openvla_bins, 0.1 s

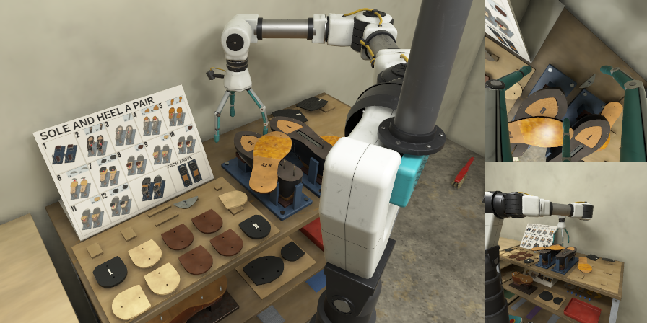R -14 -105 1253, 1 78 62, 73 -42 53, 160, tips 0 -87 199, 75 43 200, -74 43 200. Base. Camera 823, 0 -78 -62

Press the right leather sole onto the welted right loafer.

129 129 127 128 128 128 233 128 128 128 128 128 128 128 128 128 128 128 128
